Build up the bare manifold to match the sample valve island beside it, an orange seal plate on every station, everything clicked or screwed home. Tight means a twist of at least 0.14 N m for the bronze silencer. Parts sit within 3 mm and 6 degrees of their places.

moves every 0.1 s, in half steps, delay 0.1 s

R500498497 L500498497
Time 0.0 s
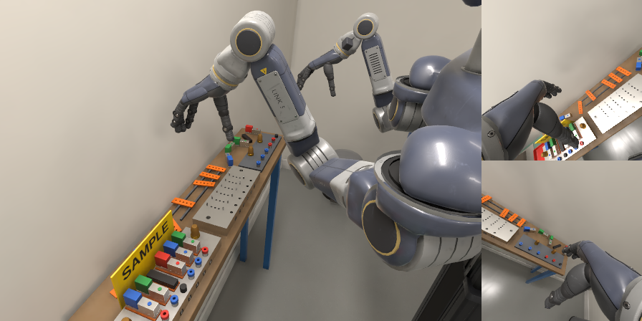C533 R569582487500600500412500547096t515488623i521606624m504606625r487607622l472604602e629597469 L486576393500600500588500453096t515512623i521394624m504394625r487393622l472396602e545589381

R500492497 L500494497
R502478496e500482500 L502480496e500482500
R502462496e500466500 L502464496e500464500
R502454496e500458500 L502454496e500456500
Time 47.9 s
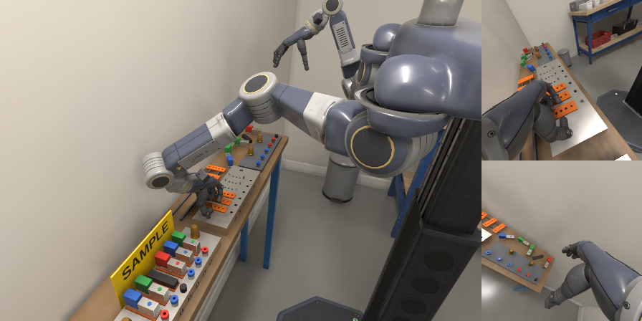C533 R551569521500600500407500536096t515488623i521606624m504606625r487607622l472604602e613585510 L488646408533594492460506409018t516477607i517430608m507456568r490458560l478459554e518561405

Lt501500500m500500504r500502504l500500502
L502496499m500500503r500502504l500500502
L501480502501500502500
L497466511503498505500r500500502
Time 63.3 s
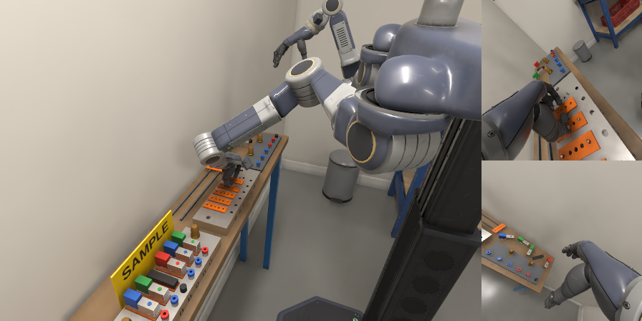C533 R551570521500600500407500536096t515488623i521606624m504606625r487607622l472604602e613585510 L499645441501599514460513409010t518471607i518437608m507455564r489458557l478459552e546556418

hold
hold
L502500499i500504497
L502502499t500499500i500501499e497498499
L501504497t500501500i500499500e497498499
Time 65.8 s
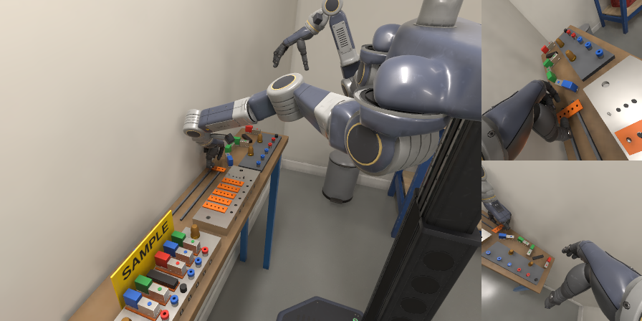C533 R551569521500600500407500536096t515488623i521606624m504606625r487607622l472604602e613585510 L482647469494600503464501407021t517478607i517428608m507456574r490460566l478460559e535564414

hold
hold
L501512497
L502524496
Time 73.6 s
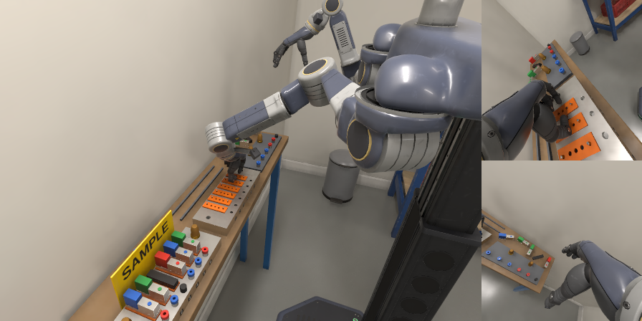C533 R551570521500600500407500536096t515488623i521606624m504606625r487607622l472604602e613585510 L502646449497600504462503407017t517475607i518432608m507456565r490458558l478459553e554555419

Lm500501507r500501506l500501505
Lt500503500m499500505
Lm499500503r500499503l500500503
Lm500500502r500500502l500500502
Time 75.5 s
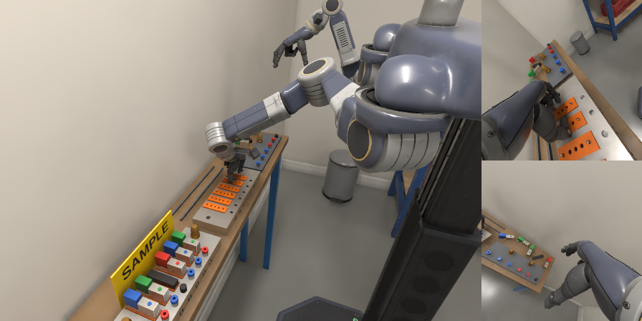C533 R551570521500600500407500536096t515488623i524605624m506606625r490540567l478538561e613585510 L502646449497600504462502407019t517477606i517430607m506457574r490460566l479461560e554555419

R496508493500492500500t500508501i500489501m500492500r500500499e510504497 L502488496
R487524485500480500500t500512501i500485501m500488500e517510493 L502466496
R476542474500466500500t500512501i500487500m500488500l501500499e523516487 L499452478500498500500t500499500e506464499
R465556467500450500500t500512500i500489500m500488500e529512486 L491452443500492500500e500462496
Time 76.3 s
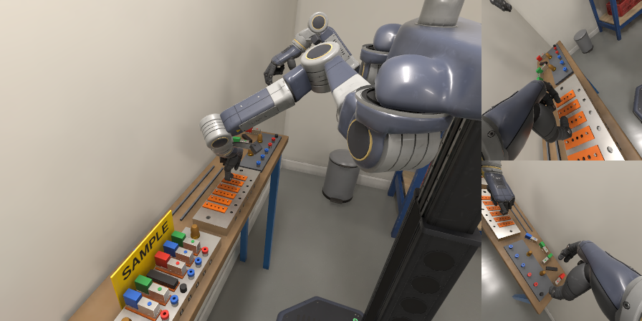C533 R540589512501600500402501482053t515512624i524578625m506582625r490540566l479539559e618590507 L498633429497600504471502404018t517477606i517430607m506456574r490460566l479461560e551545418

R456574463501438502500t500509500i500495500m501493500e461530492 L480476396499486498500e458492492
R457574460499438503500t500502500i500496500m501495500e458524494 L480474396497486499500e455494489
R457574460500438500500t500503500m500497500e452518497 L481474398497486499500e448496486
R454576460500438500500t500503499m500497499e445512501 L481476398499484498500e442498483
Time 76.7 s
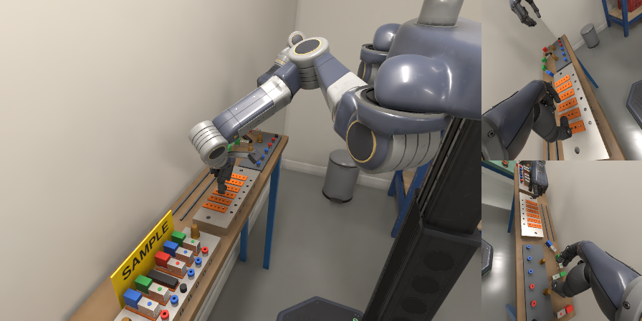C533 R530606504500600500421500439036t515521624i524571625m507572625r490540566l479539559e609595505 L494627407497600502483502401018t517477606i517430607m506456574r490460566l479461560e541544416

R454578460500438500500t501514497i499494499m499493498r500500498l500501498e441508501 L481474398498484497500e436500477
R455578461501440502500t500503500i500498500m500498500r500500499l500501500e437504499 L478472397499486498500e431500472
R462576466501446502500t500498501i500501500m500501501r500500501l500500501 L478470397499486498500e427500465
R472576475501458502500r500500501 L482470395499484498500e425496458
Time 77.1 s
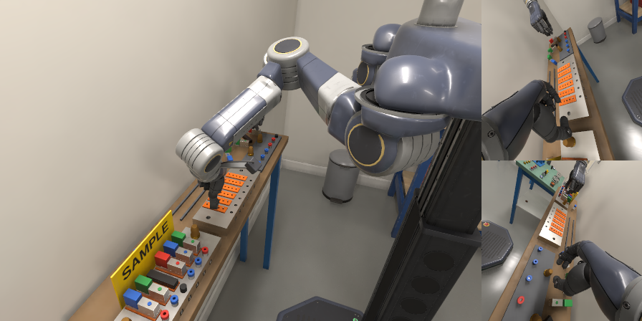C533 R519624496500600500457500410024t515528623i523567625m506568625r490540565l479540559e596596505 L489621385497600502494502400018t517477606i517430607m506456574r490460566l479461560e526543410

R482564485501474502500 L483470397499484498500e425474446
R494544494m500501500 L483472397499486498500e424456431
R501522497500498500500t500499500 L481474398499486498500e429460423
R502506499 L480474396499486498500e436476424
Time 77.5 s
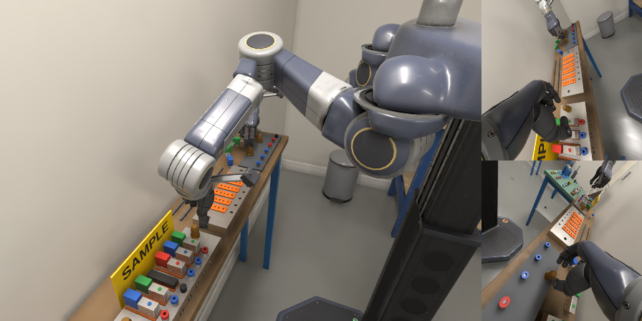C533 R516636494500600500473500404031t515524624i524570625m506570625r490540566l479539560e592598503 L485615362498600501506501400018t517477606i517430607m506456574r490460566l479461560e509536395

L482474395497486499500e444472419
R502498499 L483474397497484499500e451474415
L486476407499486498500e460490426
L488480419499488498500e468502440
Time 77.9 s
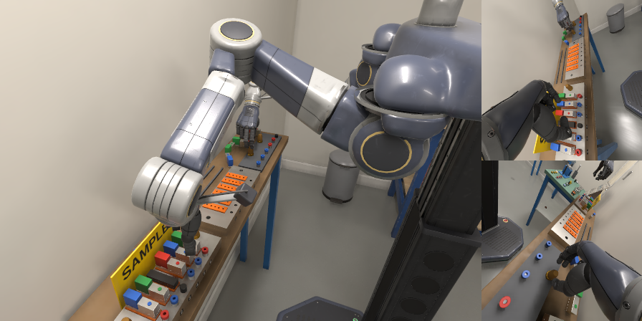C533 R516637494500600500473500404032t515523624i524570625m506570625r490540566l479539560e592599503 L480609340499600500518500402018t517477606i517430607m506456574r490460566l479461560e498532377

L489484437499490498500e477502451
L491488457500494500500
L495492475500496500500
hold
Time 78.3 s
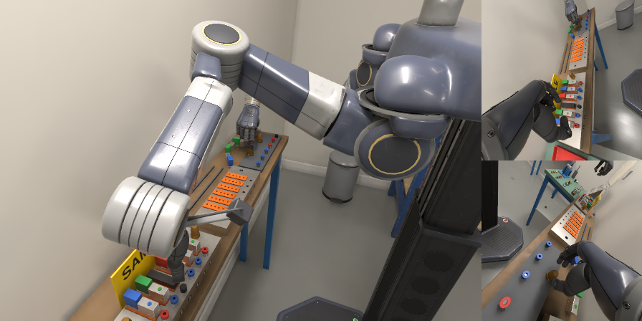C533 R516637494500600500473500404032t515523624i524570625m506570625r490540566l479539560e592598503 L478606327500600501524500403018t517477606i517430607m506456574r490460566l479461560e495532369

hold
hold
hold
hold
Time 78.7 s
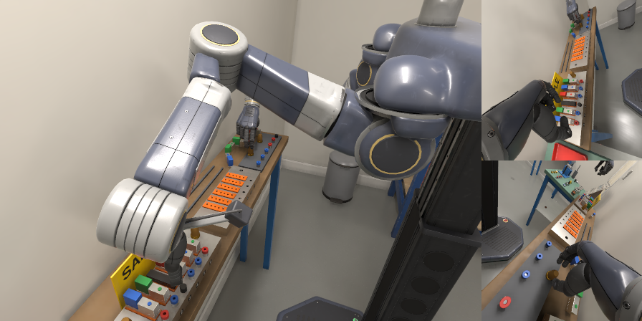C533 R516637494500600500473500404032t515523624i524570625m506570625r490540566l479539560e592598503 L478606327500600500525500403018t517477606i517430607m506456574r490460566l479461560e495532369

R503498498 L503500501
hold
R503498498
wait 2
R501518502
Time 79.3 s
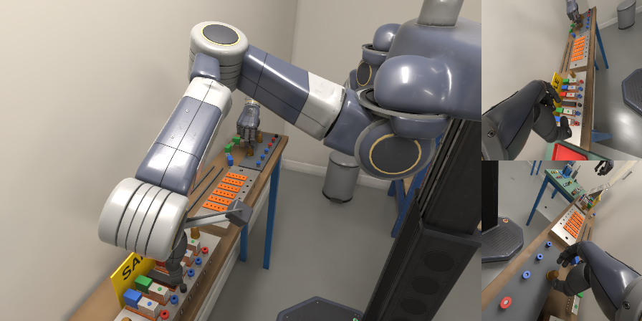C533 R516636494500600500473500404032t515523624i524570625m506570625r490540566l479539560e592598503 L478606327500600500525500403018t517477606i517430607m506456574r490460566l479461560e495532369

R500536504
R501536502
R503526501
R503514501
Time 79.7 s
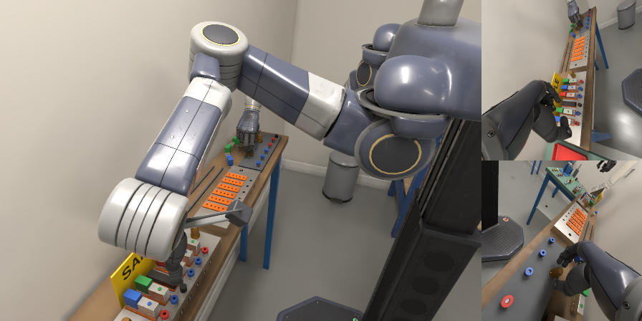C533 R516643494500600500473500404032t515523624i524570625m506570625r490540566l479539560e592601502 L478606327500600500525500403018t517477606i517430607m506456574r490460566l479461560e495532369

hold
hold
Rt500504500i500496500m500496500
Rt500505500i500495500m500495500
Rt500505500i500495500m500495500
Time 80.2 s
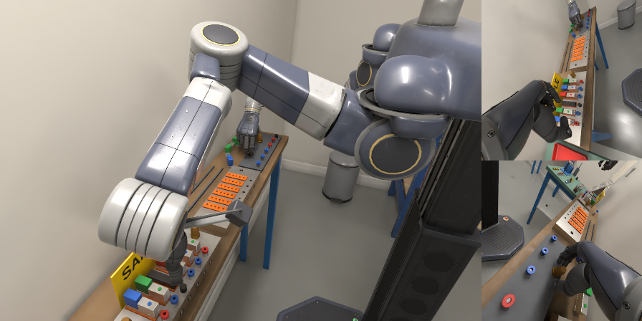C533 R516644494500600500473500404028t515525624i524568625m506568625r490540566l479539560e592601502 L478606327500600500525500403018t517477606i517430607m506456574r490460566l479461560e495532369

Rt500505500i500495500m500495500
Rt500504500i500495500m500495500
Rt500504500i500495500m500495500
Rt500504500i500495500m500500499
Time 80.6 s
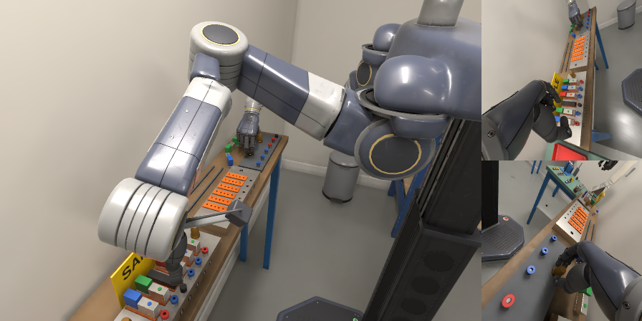C533 R516644494500600500473500404017t515531624i524562626m506563626r490540566l479539560e592601502 L478606327500600500525500403018t517477606i517430607m506456574r490460566l479461560e495532369

Rt500503499i500498499m500498499
Rt500508497i499497498m500496498r500500498l500500498
Rt501510497i499496498m500494498r500500497l501500497
Rr500500497
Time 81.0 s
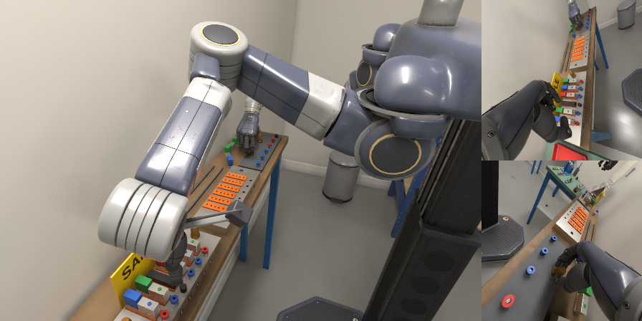C533 R516644494500600500473500404014t515532624i524561625m506562625r490540565l478539559e592601502 L478606327500600500525500403018t517477606i517430607m506456574r490460566l479461560e495532369

Ri499495499r500500497l501501497
Rr500500497
Rr500500497l500500498
Rr500500497l500500498
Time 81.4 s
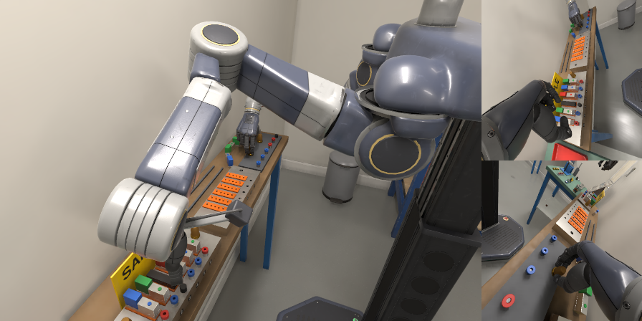C533 R516644494500600500473500404014t515532624i524561625m506562625r490540561l479540555e592601502 L478606327500600500525500403018t517477606i517430607m506456574r490460566l479461560e495532369

R502494499t501510497i499494498m500494498l500500498
R502474499r500501497l500501498
R499454494l500501498
R491446468501496502500t501511497l500501498
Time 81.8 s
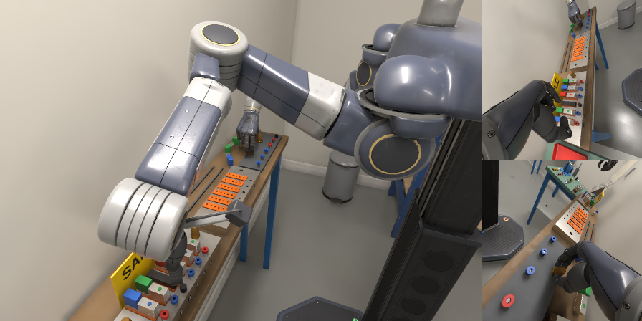C533 R516639494500600500473500404013t515532624i524561625m507562625r490541558l478541552e592600502 L478606327500600500525500403018t517477606i517430607m506456574r490460566l479461560e495532369

R482450436501492502500r500501499e478488506
R474468411500488500500l500501499e467494498
R469488398500486500500t501512496r499501499e457502490
R466498393500486500500e452506484
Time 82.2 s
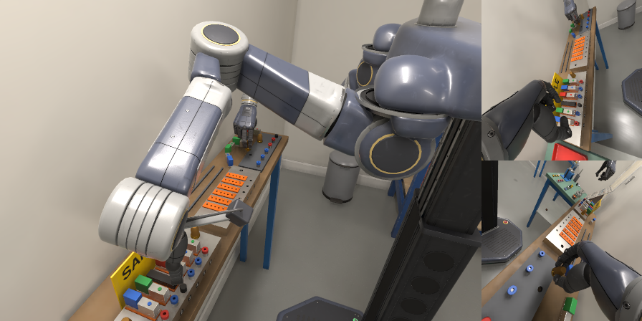C533 R511632480500600501479500402013t515532624i524561625m507562625r490541557l478542551e586599502 L478606327500600500525500403018t517477606i517430607m506456574r490460566l479461560e495532369

R468498392500488500500i499494498r499502499e445504481
R466498393500488500500m499493497e441500478
R466498395498486501500t501512496e436496477
R467496397498486501500e434492473
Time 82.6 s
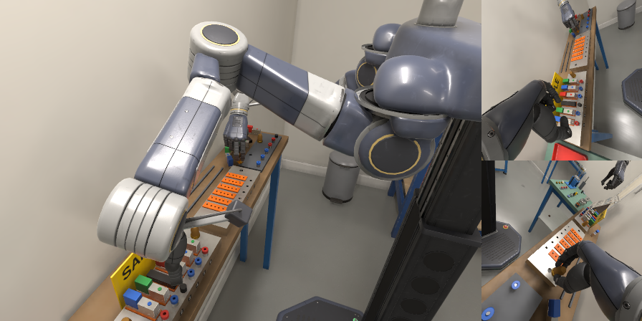C533 R503632456500600501489501401013t515533624i524561625m506562625r489543556l478542551e573599497 L478606327500600500525500403018t517477606i517430607m506456574r490460566l479461560e495532369

R469496398498488501500e434490469
R469496398500488500500
R469498398500486500500
R468498399499486503500
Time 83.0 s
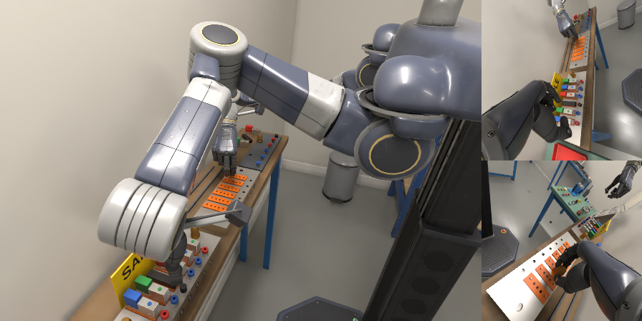C533 R495632430501600501501501400013t515533624i524561625m506561625r489543556l478542551e557596489 L478606327500600500525500403018t517477606i517430607m506456574r490460566l479461560e495532369

R466498400499488503500
R468500399498488501500e433476439
R470504400498486501500e437474434
R474506411499488503500e449480435
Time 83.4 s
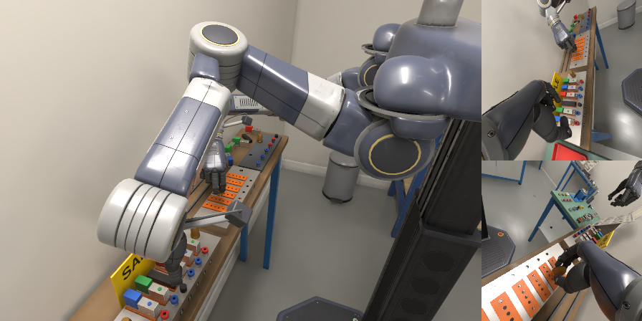C533 R488632410500600500510500401013t515533624i524561625m506561625r489543556l478542551e543592475 L478606327500600500525500403018t517477606i517430607m506456574r490460566l479461560e495532369

R480510429499492503500e463486443
R488518463
R498524492498498501500
R502516503
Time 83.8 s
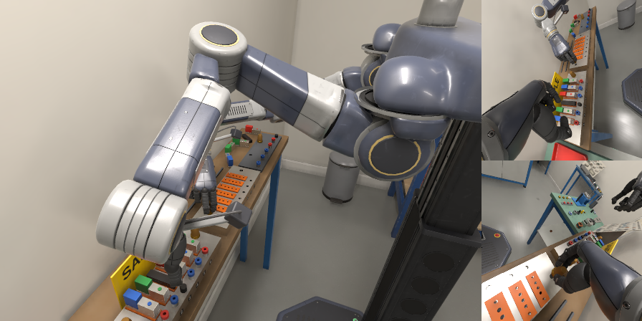C533 R484636398500600501515501401013t515533624i524561625m506561625r489543556l478542551e538591467 L478606327500600500525500403018t517477606i517430607m506456574r490460566l479461560e495532369

hold
hold
hold
hold
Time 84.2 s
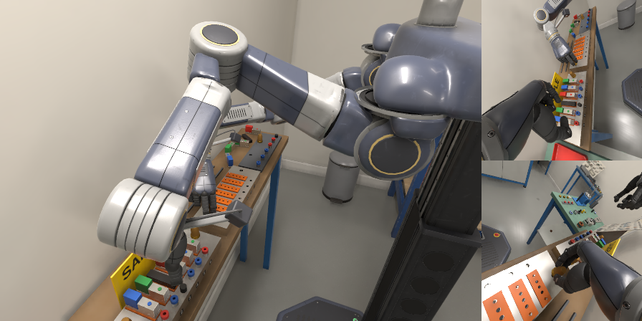C533 R484637398500600500516500401013t515533624i524561625m506561625r489543556l478542551e539591467 L478606327500600500525500403018t517477606i517430607m506456574r490460566l479461560e495532369

hold
hold
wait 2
R504498502
R505498504
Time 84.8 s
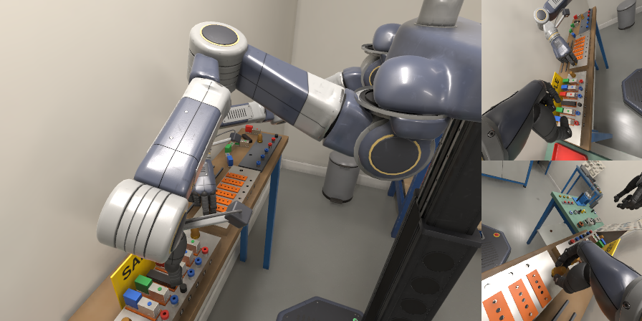C533 R484637398500600500516500401013t515533624i524561625m506561625r489543556l478542551e539591467 L478606327500600500525500403018t517477606i517430607m506456574r490460566l479461560e495532369

hold
hold
hold
R501500502
R499500503
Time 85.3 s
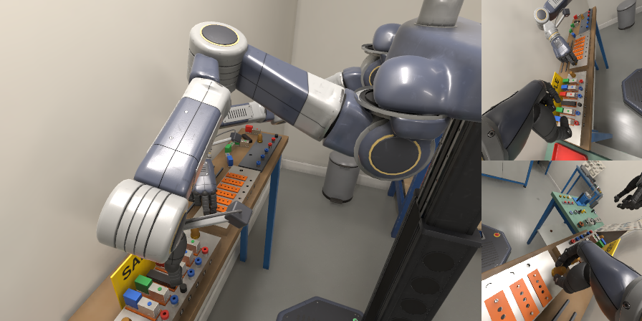C533 R484637398500600500516500401013t515533624i524561625m506561625r489543556l478542551e539591467 L478606327500600500525500403018t517477606i517430607m506456574r490460566l479461560e495532369

R499500503
hold
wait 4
Rt500512497i498493498m500494498
hold
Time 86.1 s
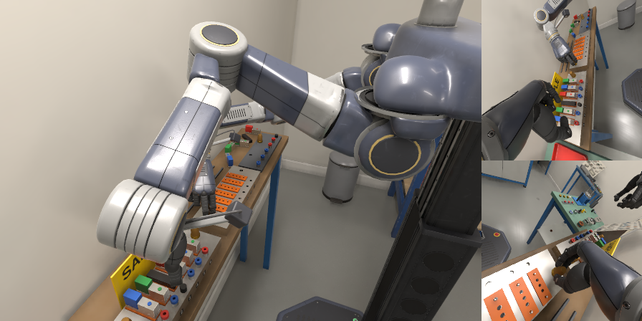C533 R483638399500600500516500401013t515533624i524561625m506561625r489543556l478542551e539591467 L478606327500600500525500403018t517477606i517430607m506456574r490460566l479461560e495532369

hold
hold
hold
R501502502
R501506502
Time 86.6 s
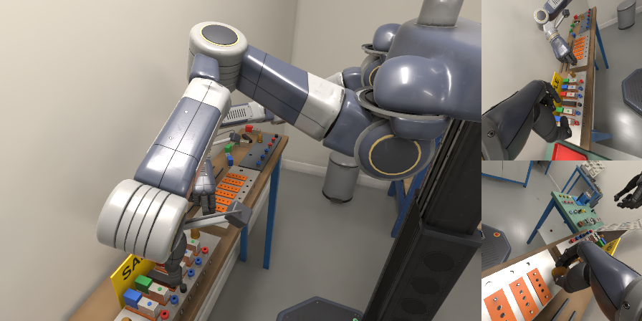C533 R483638399500600500516500401013t515533624i523560625m506561625r489543556l478542551e539591467 L478606327500600500525500403018t517477606i517430607m506456574r490460566l479461560e495532369

R503506501
R502506499
hold
hold
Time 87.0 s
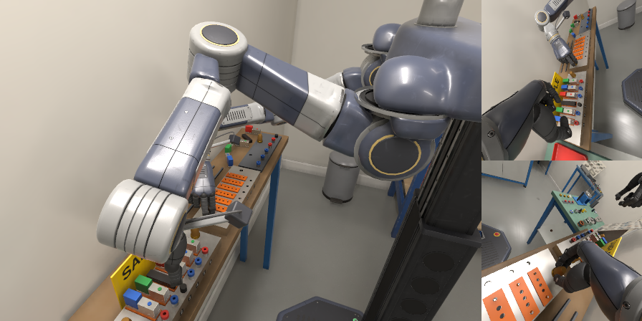C533 R483639398500600500516500401013t515533624i523560625m506561625r489543556l478542551e539591466 L478606327500600500525500403018t517477606i517430607m506456574r490460566l479461560e495532369

hold
R501502502503544501500
R504504502503588501500
R504502502498602501500e568572523
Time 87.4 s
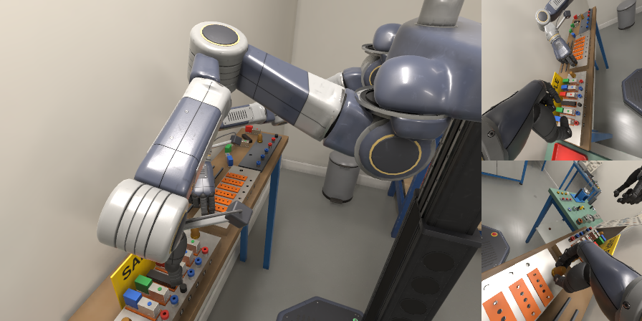C533 R483639398500600501494501400013t515533624i523560625m506561625r489543556l478542551e544596472 L478606327500600500525500403018t517477606i517430607m506456574r490460566l479461560e495532369

R504502502498602501500e564576496
R502502503500602500500
R501502502500602500500
R503502501501604502500
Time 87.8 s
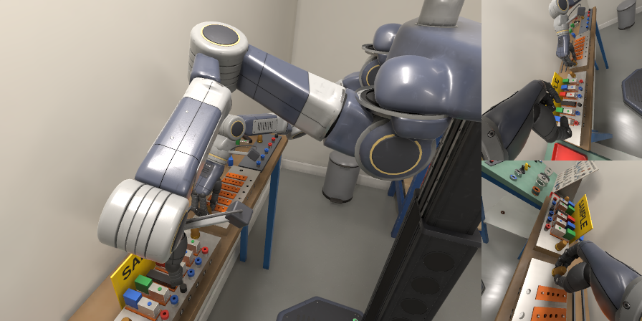C533 R483639398501600500420501440013t514533624i523560625m506562625r489543556l478542551e555609469 L478606327500600500525500403018t517477606i517430607m506456574r490460566l479461560e495532369

R503502501501608502500
R502502503500612500500
R502502503500612500500
R502502503501612502500e459484420
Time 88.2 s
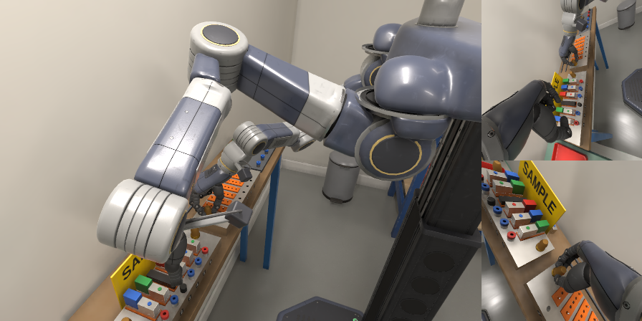C533 R483639398501600500400501507013t514533624i523560625m506562625r489543556l478542551e552612455 L478606327500600500525500403018t517477606i517430607m506456574r490460566l479461560e495532369

R504502502503612501500
R502502503503612501500
R502502503500612500500
R504502502500598500500t502513496e471454417
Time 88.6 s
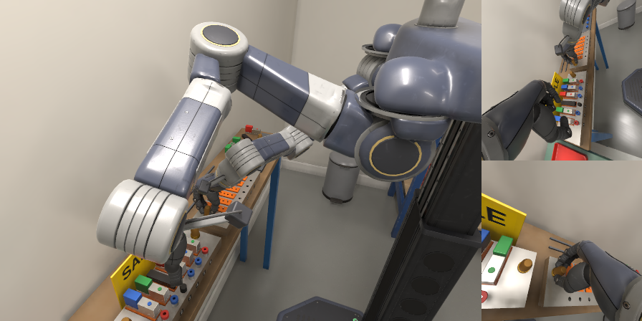C533 R483639398500600500439500579013t514532624i523560625m506561625r489543556l478542551e544605436 L478606327500600500525500403018t517477606i517430607m506456574r490460566l479461560e495532369

R504502500502572499500e469450446
R504502500502554499500e457434481
R505502501500550500500e456428491
R504502502500548500500e471440482
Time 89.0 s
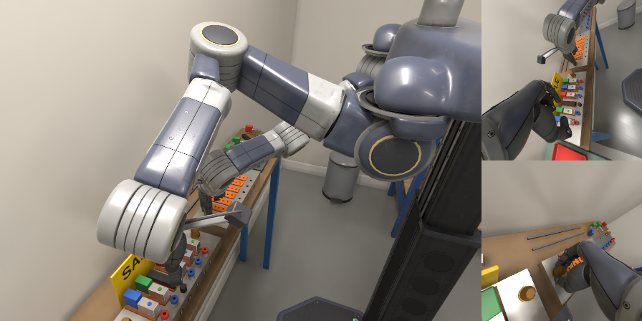C533 R483639398500600501487499599013t514533624i523561625m506562625r489543556l478542551e536592429 L478606327500600500525500403018t517477606i517430607m506456574r490460566l479461560e495532369

R504502502500530500500
hold
hold
hold
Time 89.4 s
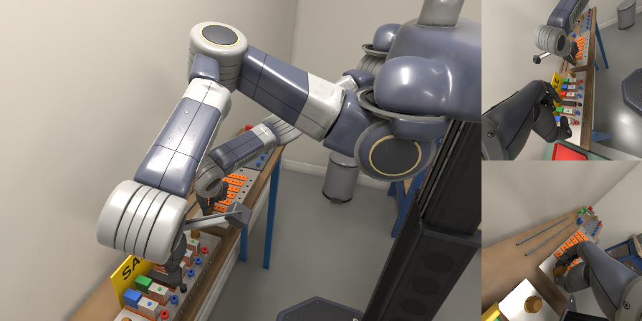C533 R483639398499600501505499600013t514533624i523561625m506562625r489543556l478542551e534588427 L478606327500600500525500403018t517477606i517430607m506456574r490460566l479461560e495532369

Rt501506498i499496499m500497499
R505504501t500501500i500501500m500500501
R505506501t500499500i500502500m500502500
R505506501499492498500t500498500i500503500m500503500
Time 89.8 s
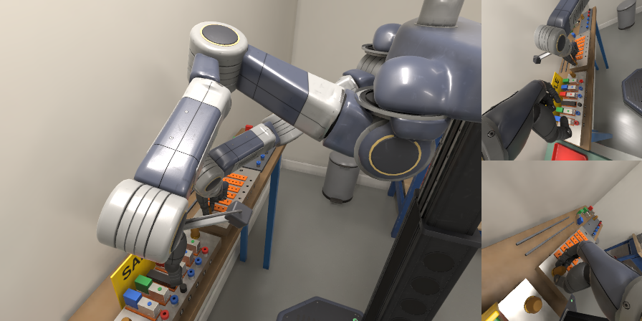C533 R483640398500600501505499600016t514531624i524562626m506562626r489543556l478542551e535588427 L478606327500600500525500403018t517477606i517430607m506456574r490460566l479461560e495532369

R503502501497452499500t500497500i500503500m500504500
R501498502498412501500t500493500i500506500m500506500r500499502l500499501e504530580
R504498502500394500500t500494500r501496504l500500503
R504498502500390500500r500499505l500499503e510518602
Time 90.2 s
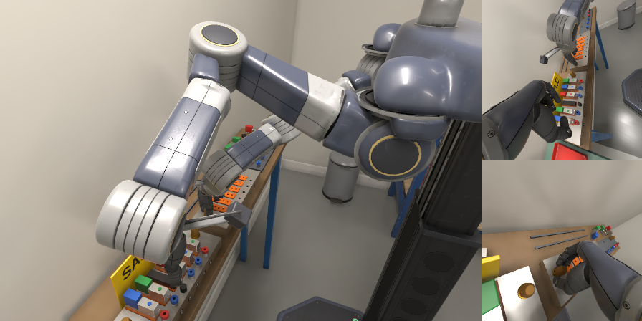C533 R483640398500600500451500587027t514526624i524568626m506568625r490542558l478541552e536594441 L478606327500600500525500403018t517477606i517430607m506456574r490460566l479461560e495532369

R503500501500390500500r500499503l501498506
R503500501500392500500t501500500r500501505e521504605
R503498501500392500500l500500503
R503496501500392500500l500500502e529488599
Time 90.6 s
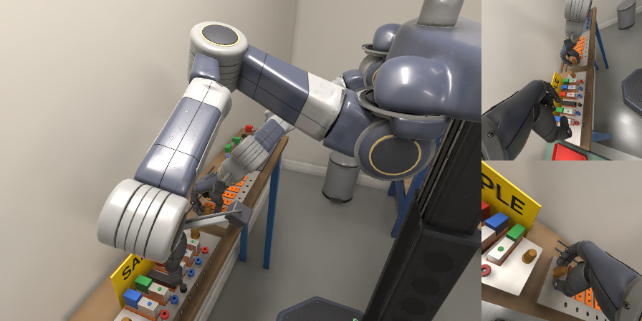C533 R483640398500600501403500522030t515524624i524569626m506569625r490541564l478540558e540595464 L478606327500600500525500403018t517477606i517430607m506456574r490460566l479461560e495532369

R503496501500392500500r500500502
R503496501498396501500e521468573
R501498502497408499500r500499501
R499498503497420499500r500499501l501500501
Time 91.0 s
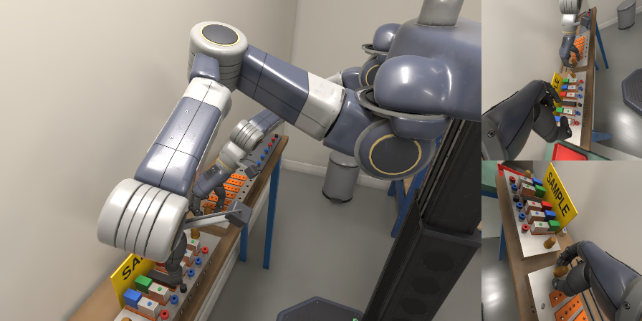C533 R484640398500600502415501448029t515525624i524569626m506569625r490541565l478539559e544589480 L478606327500600500525500403018t517477606i517430607m506456574r490460566l479461560e495532369

R498496501497424499500
R497496502498426501500e484468504
R497496502498428501500
R498496501499426498500
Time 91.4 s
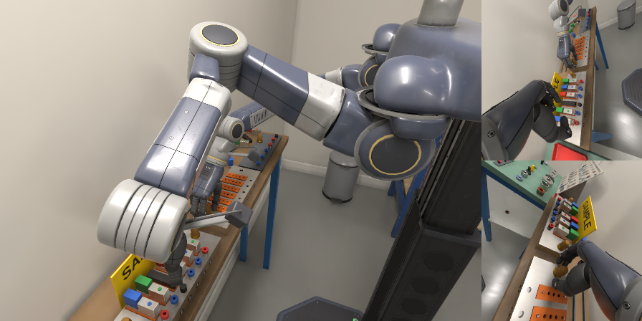C533 R483640398499600501456501410029t515525624i524569626m506569625r490540566l479539560e542584481 L478606327500600500525500403018t517477606i517430607m506456574r490460566l479461560e495532369

R500496500499420498500
R502498499500412500500
R503498498498432501500
R501496497498470501500
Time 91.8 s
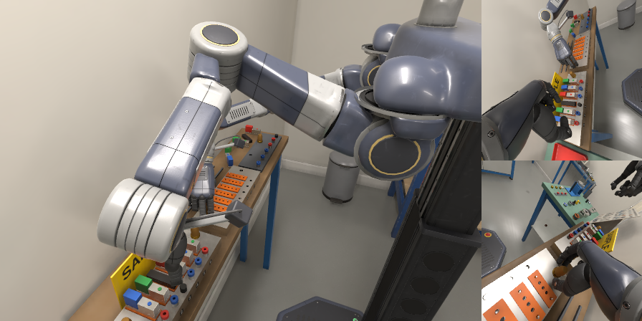C533 R483640398500600500515500401029t515525624i524569626m506569625r490540566l479539560e536584471 L478606327500600500525500403018t517477606i517430607m506456574r490460566l479461560e495532369

hold
hold
hold
R504500502
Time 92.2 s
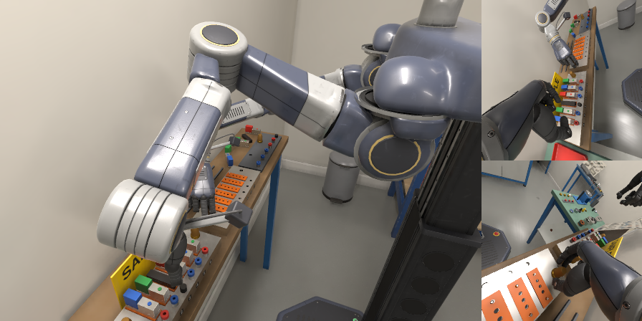C533 R483640398500600500516500401029t515525624i524569626m506569625r490540566l479539560e536584470 L478606327500600500525500403018t517477606i517430607m506456574r490460566l479461560e495532369

Rt500504500i500494500m500495500
hold
R503500501t500504500i500494500m500495500
R502502503t500504500i500494500m500495500
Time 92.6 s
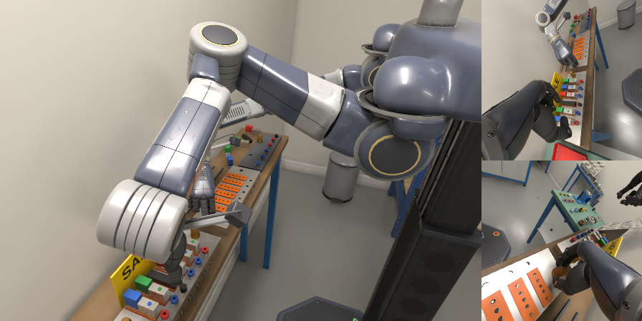C533 R483640398500600500515500401021t515528624i524564626m506564625r490540566l479539560e536584470 L478606327500600500525500403018t517477606i517430607m506456574r490460566l479461560e495532369

Ri500494500m500495500e496494498
R504502502t500504500i500494500m500495500
R504502502500508500500t499500500i500498499m500499499
R502502503500542500500t500505498i499496498m500497498r500500499l500500499
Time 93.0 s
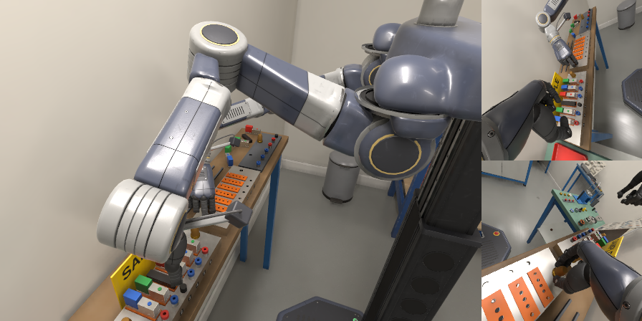C533 R483641398500600500513500401015t515529625i524560626m506561626r490540566l479539560e536583471 L478606327500600500525500403018t517477606i517430607m506456574r490460566l479461560e495532369

R502502503501576502500t501511497i499494498m500495498r500500497l500500497e532508556
R503500505501584502500t502515496i498492498m500494498
R503500505500578500500r500500497l501500497
R502502503500576500500t503512496i498492497m500492497r500500497l501501498e516500523
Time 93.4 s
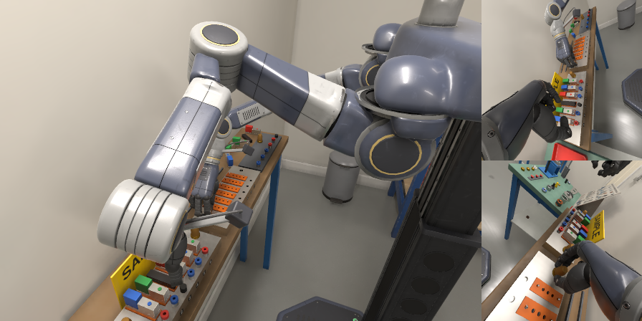C533 R483641398500600501457501410013t514532624i524560626m506561626r490540563l479540557e542584481 L478606327500600500525500403018t517477606i517430607m506456574r490460566l479461560e495532369

R504502502500574500500l501501498
R504502502500574500500r500500497l500500498
R504502502500574500500l500500498
R504500502500582500500r500501497l500500498
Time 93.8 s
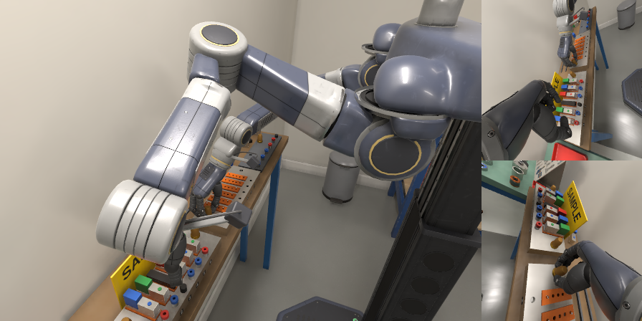C533 R483641398500600500416500446013t515531624i524559626m506560625r490540560l479540554e544586481 L478606327500600500525500403018t517477606i517430607m506456574r490460566l479461560e495532369

R503500501500594500500e485532446
R503500501503602501500r500501498l500501498
R504500500503608501500e469520409
R503500501500610500500
